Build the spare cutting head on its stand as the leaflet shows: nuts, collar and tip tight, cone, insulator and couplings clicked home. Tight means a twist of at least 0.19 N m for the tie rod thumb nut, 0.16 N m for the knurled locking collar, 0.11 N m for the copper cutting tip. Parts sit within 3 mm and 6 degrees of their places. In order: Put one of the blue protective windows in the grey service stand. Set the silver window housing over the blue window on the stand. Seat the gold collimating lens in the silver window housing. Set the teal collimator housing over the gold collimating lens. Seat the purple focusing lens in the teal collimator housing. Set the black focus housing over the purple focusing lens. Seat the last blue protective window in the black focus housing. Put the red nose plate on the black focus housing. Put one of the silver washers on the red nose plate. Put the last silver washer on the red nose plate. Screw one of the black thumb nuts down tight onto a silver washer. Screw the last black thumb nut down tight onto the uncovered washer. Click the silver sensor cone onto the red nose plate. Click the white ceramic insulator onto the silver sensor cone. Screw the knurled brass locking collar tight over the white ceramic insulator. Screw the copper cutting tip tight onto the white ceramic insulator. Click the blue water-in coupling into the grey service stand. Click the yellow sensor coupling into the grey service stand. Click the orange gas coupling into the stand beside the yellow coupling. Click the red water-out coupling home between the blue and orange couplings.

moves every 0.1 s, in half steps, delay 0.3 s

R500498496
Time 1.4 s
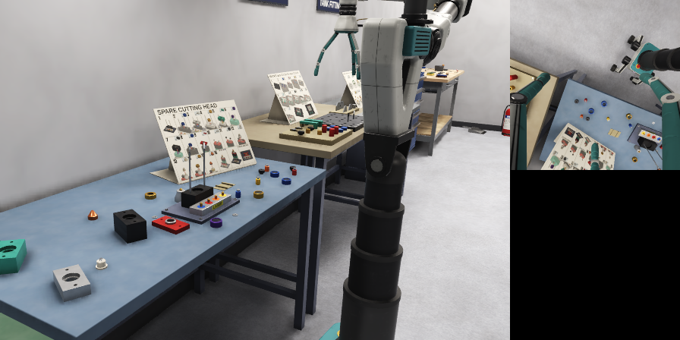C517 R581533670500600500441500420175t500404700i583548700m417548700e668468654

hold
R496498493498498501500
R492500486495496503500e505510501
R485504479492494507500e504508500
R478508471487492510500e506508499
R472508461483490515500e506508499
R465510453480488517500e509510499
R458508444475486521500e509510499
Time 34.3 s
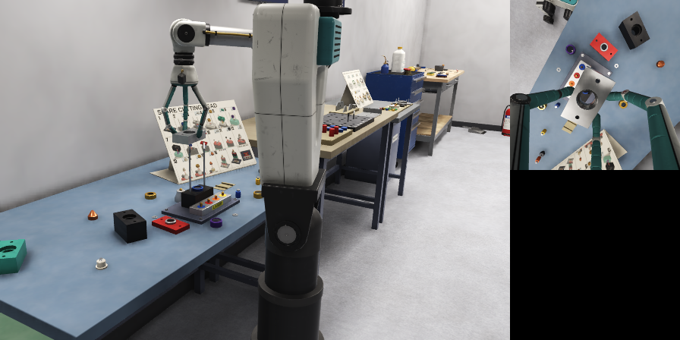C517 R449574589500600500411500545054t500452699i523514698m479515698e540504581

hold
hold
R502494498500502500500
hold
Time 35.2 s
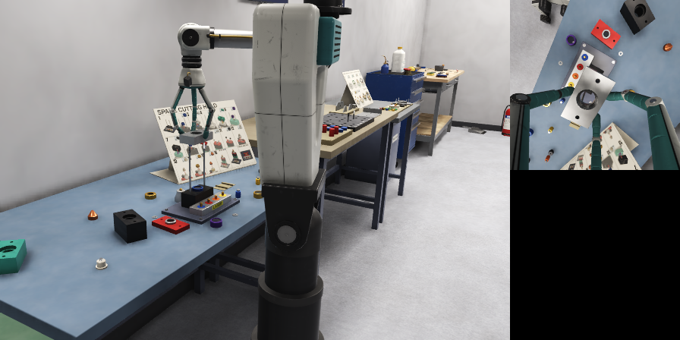C517 R453576597500600500414500551054t500452699i523514698m479515698e544503580

R503508495
R501510496498500500500
R502510498
R502510498
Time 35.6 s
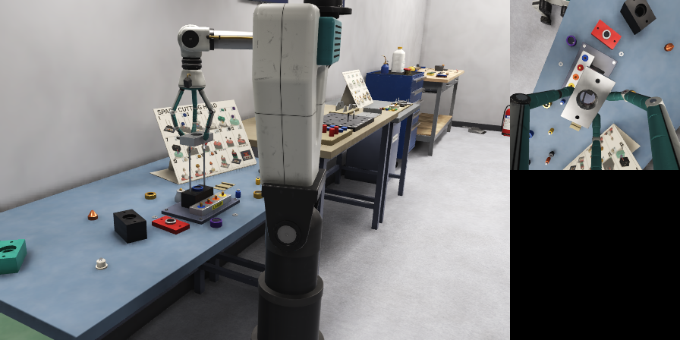C517 R453578597500600499415501552054t500452699i523514698m479515698e544503580

R502508498
hold
hold
hold
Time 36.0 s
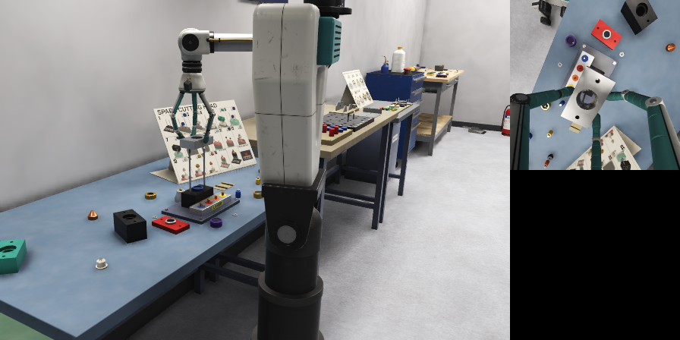C517 R453580597500600499415501552054t500452699i523514698m479515698e543504580

hold
R502512498i500484498m505479496
R502530498
R502554498
R502570498
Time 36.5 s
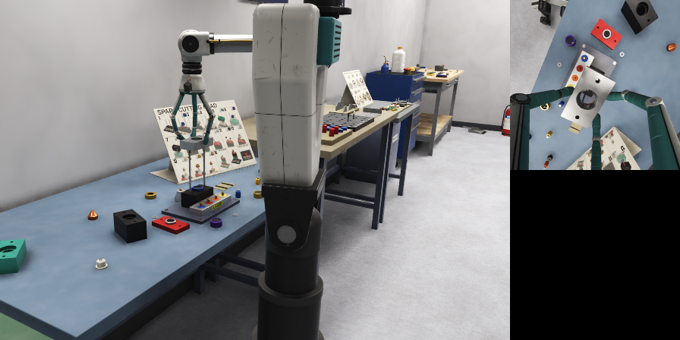C517 R453581597500600499415501552055t500452699i523514698m479515698e543504580

R503582495
R501586496
R503588495
R502586498
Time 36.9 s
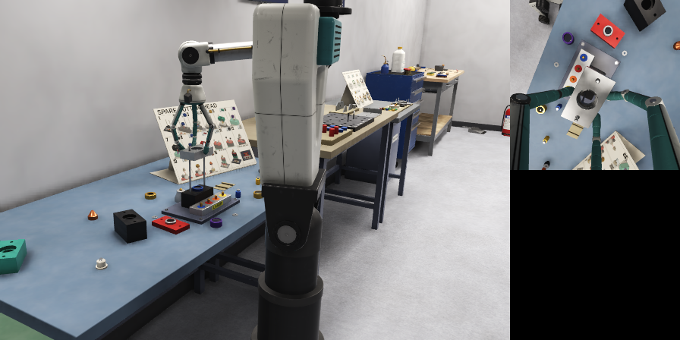C517 R453590597500600499415501552055t500452699i524514698m480515698e543505580

R504582497
R502574498
R504560497
R502544498
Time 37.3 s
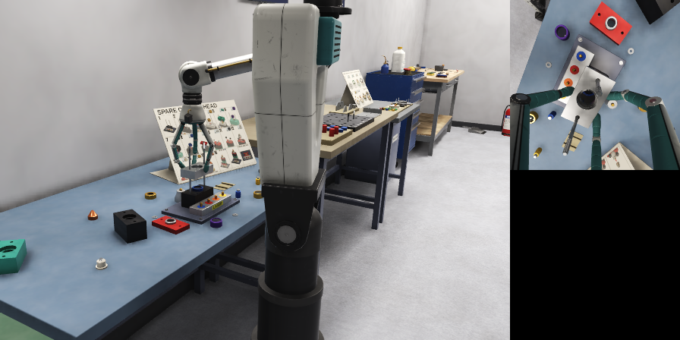C517 R453605597500600498415501552055t500452699i524514698m480515698e541507581

R501526496
hold
hold
hold
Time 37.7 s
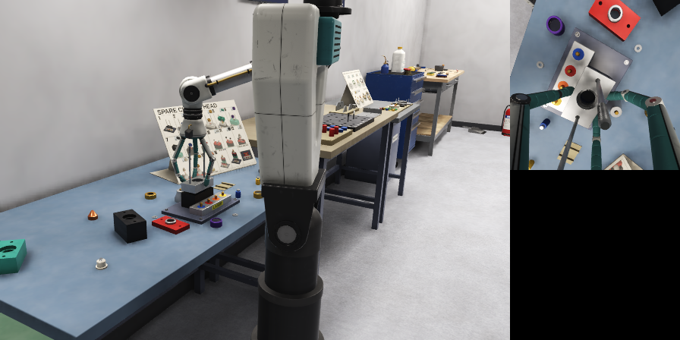C517 R453615597500600498415501552055t500452699i524514698m480515698e538510581

R502500498t500523496i499488498m507490497
Rt500508499i500496499m501495499
Rt500499500i501500500m499500500
Rt500498500i501500500m498500500
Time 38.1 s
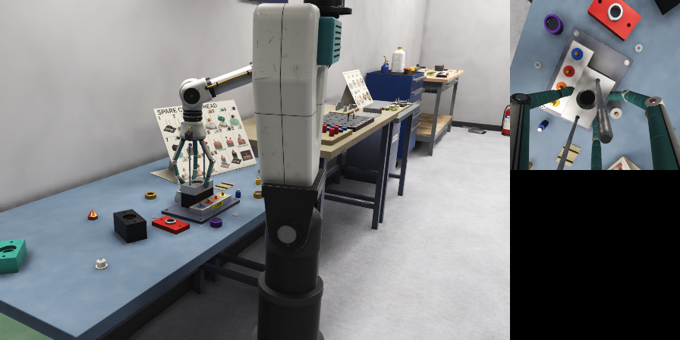C517 R453616597500600499415501552055t500452699i524514698m480515698e538510581

Rt500498500i502501500m497500500
Rt500498500i503501500m497500500
Rt500495501i508503501m492502501
Rt500490500i518509501m479508501
Rt500487500i521511501m468513500
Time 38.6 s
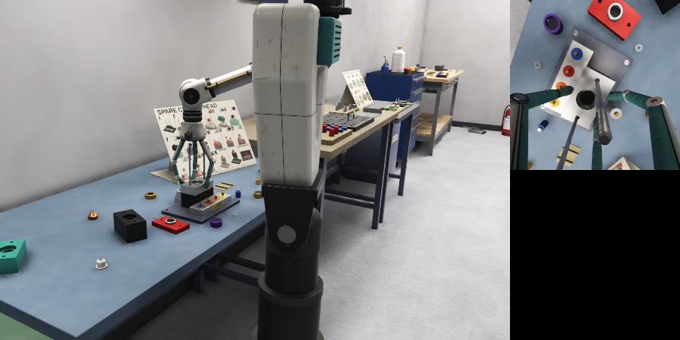C517 R453617597500600499415501552059t500449699i525516698m479517698e538511581

Rt500492500m479510500
Rt500498500m492504500
Rt500503500
Rt500504500i501501500
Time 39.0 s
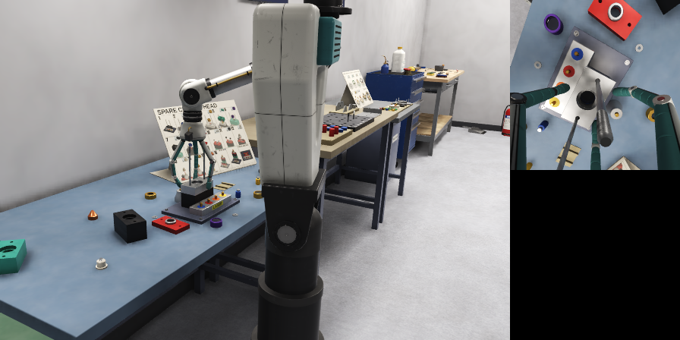C517 R453617597500600499415501552091t500439699i541524699m459525699e537511581

Rt500504500
R502492498t500504500
R502474498t500504500
R502448498
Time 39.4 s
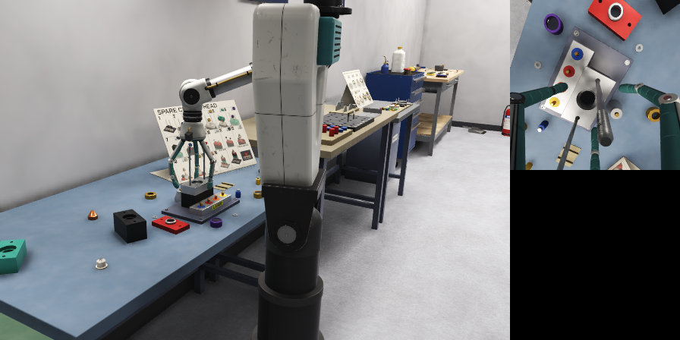C517 R453617597500600499415501552103t500439699i548528699m451529699e538511581

R501414496
R501386496
R501370496
R502364498
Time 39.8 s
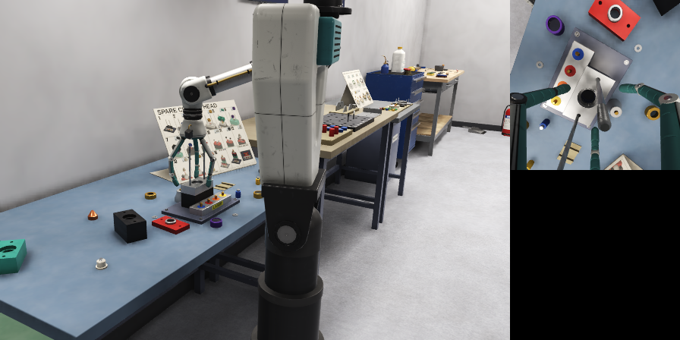C517 R453614597500600499415501552100t500443699i549528699m451529699e538510581

R501372496
R504384497t500503500i497498500m503498500
R520406497t500509500i492496500m508495500
R541426502t500513500i489494500m511494500
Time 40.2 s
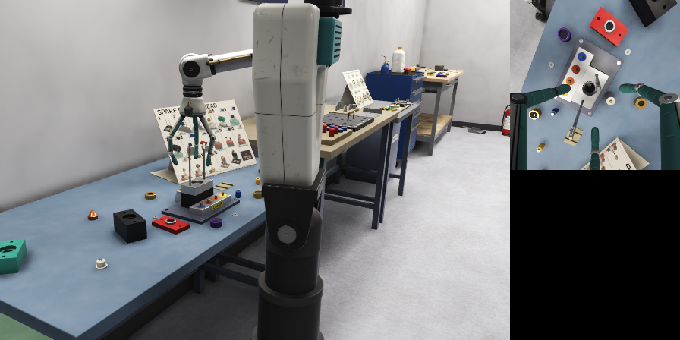C517 R453592597500600499415500552100t500444699i549528699m451529699e543505580

R576450506t500512500i489494500m511494500
R605468510500498500500t500512500i490494500m510494500
R626490515t500512500i490494500m510494500e608456463
R633512520t500501500i499499500m501499500e607458457
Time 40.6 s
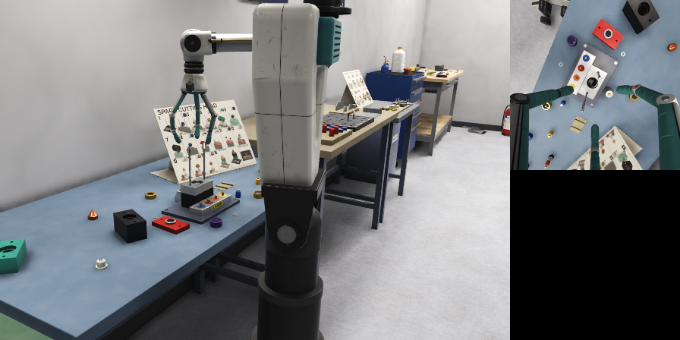C517 R455579597500600499415500552084t500452699i542525699m458524699e546502580

R626542529500498500500t500506499i491495499m508495499e589468460
R613566537t500502500i499499500m501499500
R598588543i496498500m504498500
R587600549502498500500t500503500i495497500m505498500
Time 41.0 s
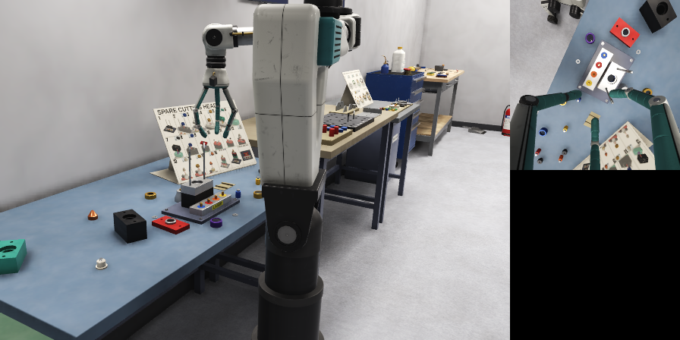C517 R473576600500600499414500551058t500466699i531518699m469518699e562495574

R577610551t500511498i485491497m515491497
R569614552502498500500t500502500i498499500m502499500
R561616551502498500500t500497501i505503501m496502501
R556614548
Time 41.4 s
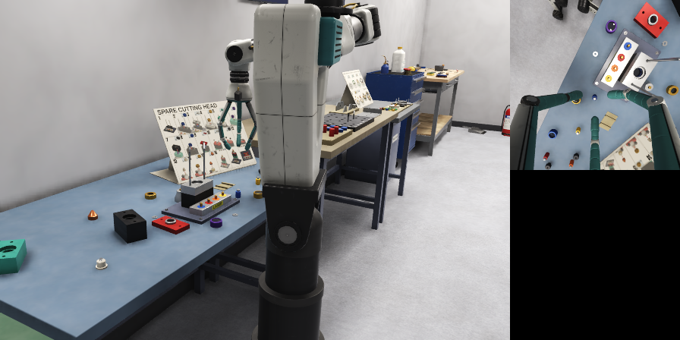C517 R490589607500600499414500550051t500468699i527516699m472516699e571492570

R547606541502498500500
R540594534
R528578524
R521560517504498499500
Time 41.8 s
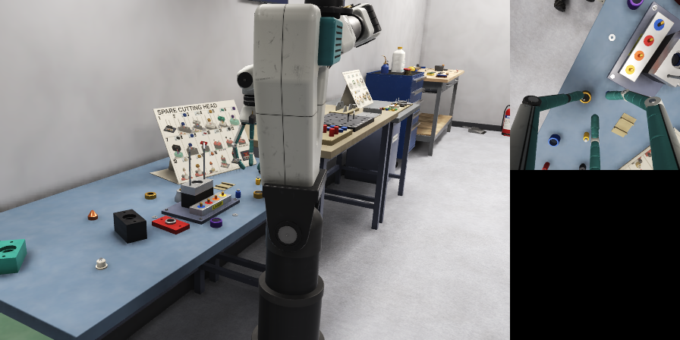C517 R500608615500600499413501550048t500469699i526515699m474515699e569492571

R511536508
hold
hold
hold
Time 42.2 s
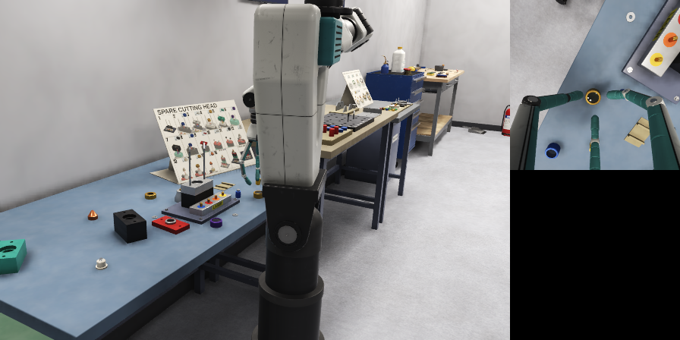C517 R505622621500600499413500549049t500469699i527516699m473516699e564495573

R501498496
Re498514502
hold
hold
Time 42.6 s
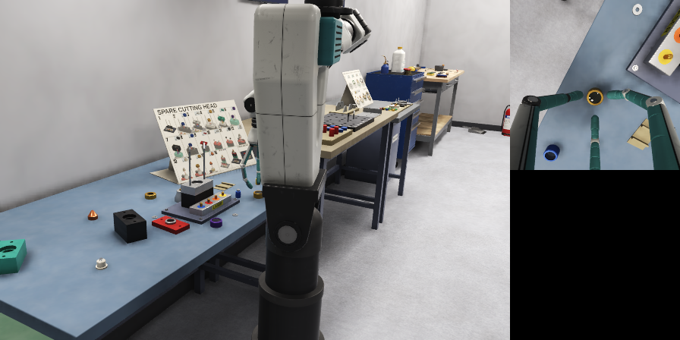C517 R506625621500600500412500548050t500469699i527516699m473516699e564496574

hold
hold
hold
R500514498
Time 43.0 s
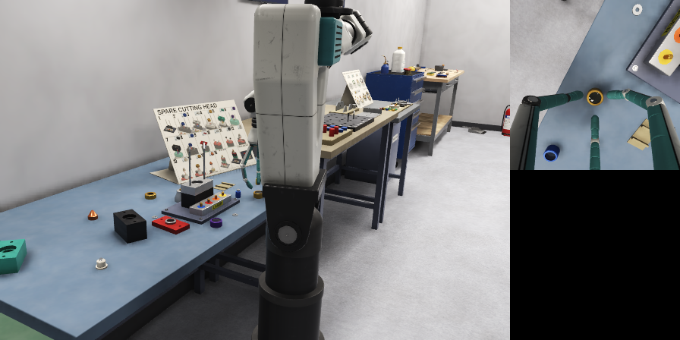C517 R506625621500600500412500548050t500469699i527516699m473516699e564497574

R500530498500500502500
R499542496
R500538498
R502526498
R500512498500500500500
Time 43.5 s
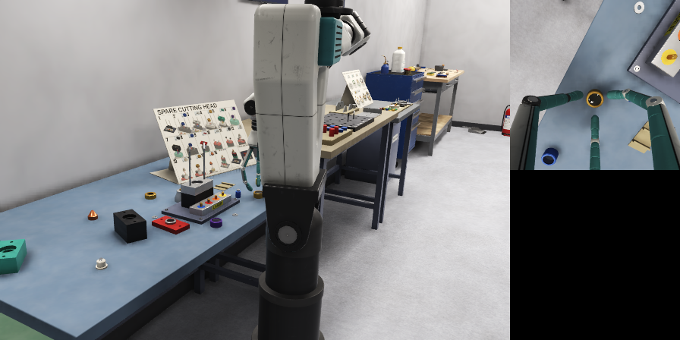C517 R506628621500600500412500548050t500469699i527516699m473516699e563497574

hold
Rt500503500i498499500m502499500
R501498496t500505500i496498500m504498500
Rt500505500
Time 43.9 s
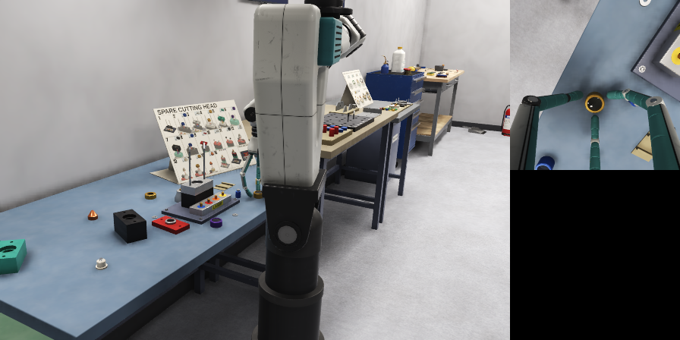C517 R506633621500600500412500548050t500469699i527516699m473516699e561499575

Rt500505500i496498500m504498500
Rt500505500i496497500m504498500
Rt500505500i496497500m504498500
Rt500505500i496498500m504498500
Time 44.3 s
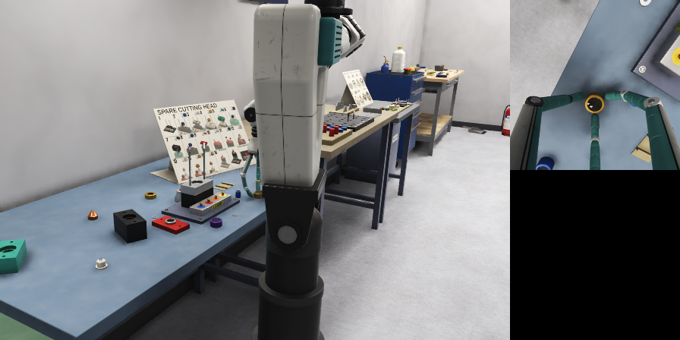C517 R506633621500600500412500548041t500474699i523514699m477514699e560499575

Rt500501500i500500501m499500500
Rt500505498i494496498m506496498
Rt500510497i487492496m513492496
Rt500514496i481489493m518489494
Rt500513496
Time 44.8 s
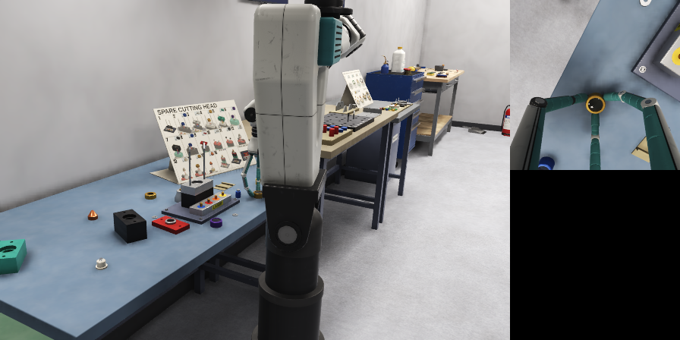C517 R506633621500600500412500548034t500478700i521512700m479512700e560499575

Ri483490494
Rm517491494
hold
hold
